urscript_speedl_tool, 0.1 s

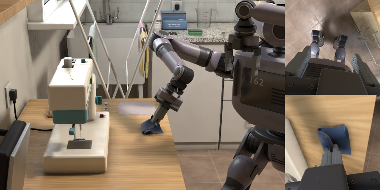R 55 668 1705, -50 86 -8, 86 50 11, 4. L 345 433 1591, 0 100 0, -74 0 68, 94. Camera 710, 0 31 95, 100 -1 0

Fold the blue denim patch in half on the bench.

speedl(in_tool([0.000, 0.000, 0.000, 0.00, 0.00, 0.00]), a=5) # right
rq_move(255) # right
speedl(in_tool([0.000, 0.000, 0.000, 0.00, 0.00, 0.00]), a=5) # left
rq_move(0) # left
